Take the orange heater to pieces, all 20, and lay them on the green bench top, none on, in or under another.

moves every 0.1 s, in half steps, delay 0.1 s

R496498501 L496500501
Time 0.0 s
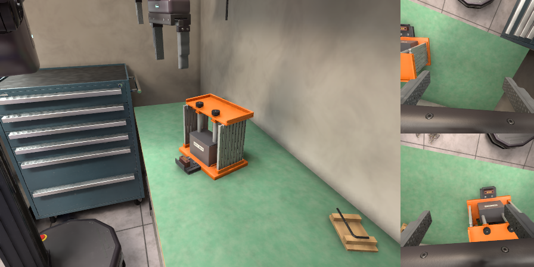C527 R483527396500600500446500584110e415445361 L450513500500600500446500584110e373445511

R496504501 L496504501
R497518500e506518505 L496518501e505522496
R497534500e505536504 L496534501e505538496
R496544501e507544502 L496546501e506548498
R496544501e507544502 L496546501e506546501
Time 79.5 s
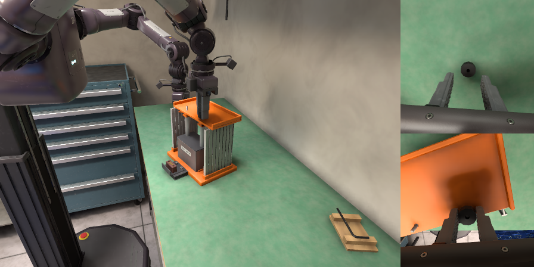C527 R502574425500600500557500418025e465473365 L478613510500600499511500599040e425508550

R495498496500386500500e502504503
R495498496500386500500
R496498495500386500500e504504505
R496498495500386500500e505508504
R498498497500386500500e504506505
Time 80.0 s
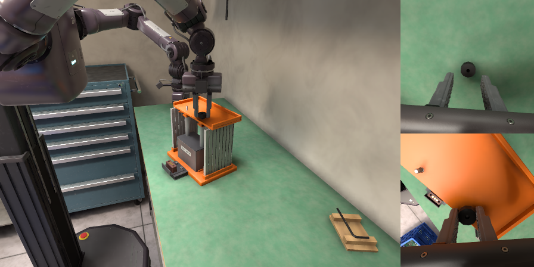C527 R502574425500600500599500512025e465473365 L478613510500600499511501599040e425508550

R498498497500386500500e505504506
R498500497500386500500e503500508
R498498497500394500500
R498490497500434500500
R499482498
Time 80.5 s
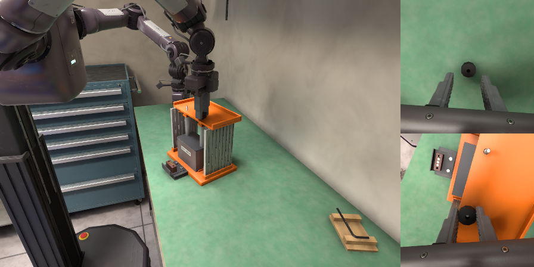C527 R502573425500600500549500587025e464471366 L478613510500600499511501599040e426508550

R499478498
R498476497
R498484497
hold
hold
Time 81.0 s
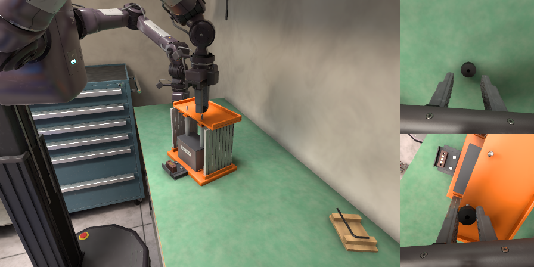C527 R502569425500600500549500587025e462469366 L478613510500600500511500599040e426508550

hold
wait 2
R500488483500506500500
R503480463500514500500 L498496497
R509486428500526500500 L498480497
R515500396500538500500 L499456496500500500490
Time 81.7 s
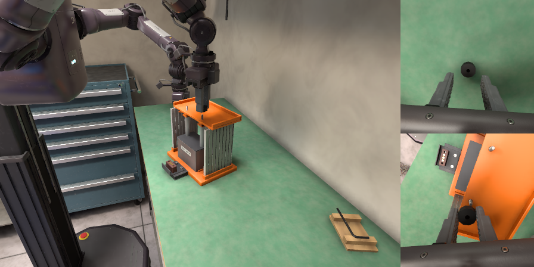C527 R502566420500600500555500584025e460469359 L478612510500600499511501599040e425507550

R518514380500546500500e489532418 L503424488500504500500e498466497
R519526374500548500500e489544418 L510400480501506502500e501454492
R518538380500548500500e490550426 L516390468501512502500e513444480
R518546383497546500500e492556432 L525390457500518500500e525428464
R517554388497544500500e489556441 L536398441500524500500e538418444
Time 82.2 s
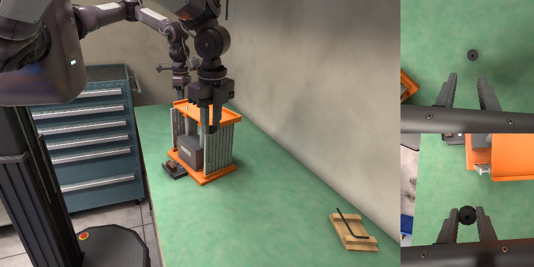C527 R508573388500600501585500552025e456480336 L481588505500600500518500598030e426493547

R516562394500542500500e488560447 L544410428501528502500e548428430
R514572398500540500500e491560457 L550426416501532502500e553434414
R514580405499538498500e494564465 L555442407500536500500e554448405
R514592418499534498500e498572474 L559456404500538500500e556470401
R509600428499528498500e505566486 L561470400500540500500e557486396
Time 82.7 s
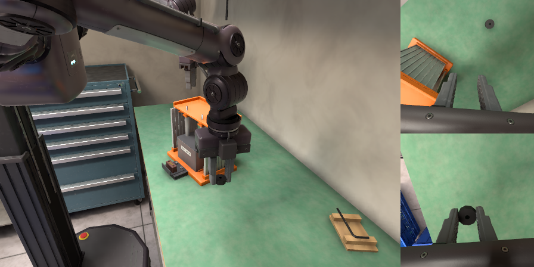C527 R512593359499600500599501516025e453498324 L495567482500600500546500589030e439477524

R506604448499522498500e510562497 L562482399499542498500e554496388
R505604464499516498500e516558508 L562492399499542498500e548506380
R500584480499508498500 L557504406499538498500e541516380
R500558493 L550510416499534498500
R498534501502502499500 L533512443499524498500
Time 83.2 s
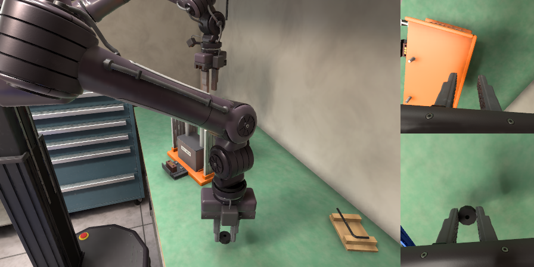C527 R514620347499600499600501500025e455511325 L512565454500600500576500565030e450478493

R498518504502502499515 L517512473499514498500
R498506507 L506506491
hold
hold
hold
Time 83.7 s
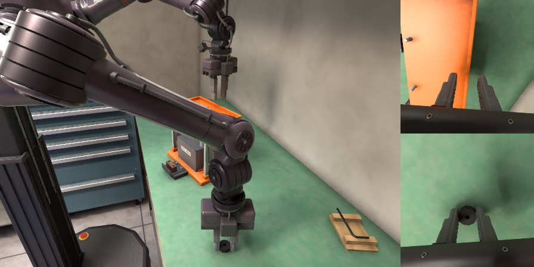C527 R514624348500600500600500499027e456512325 L516567448500600500582500558030e451481488

hold
hold
hold
hold
hold
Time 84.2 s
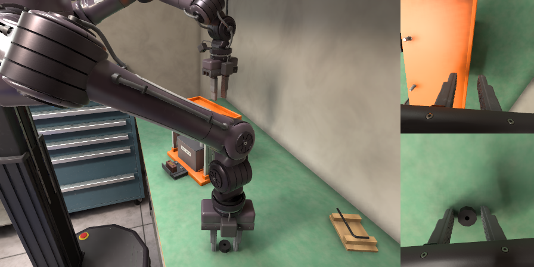C527 R514624348500600500600500500040e456512325 L516567448500600500582500558030e451481488

L495500504
R498496504 L495502506
R496496505
hold
hold
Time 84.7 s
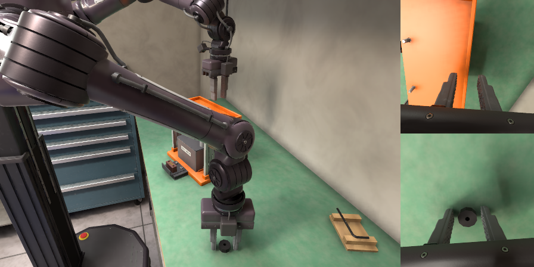C527 R514624348500600500600500500040e456512325 L516567449500600499582500558030e451481489

R498496501 L495500504
R498488501 L497510502
R497476502 L496520501500502500500
R497460502 L496526501
R497448500 L497528502
R497456500 L495524504
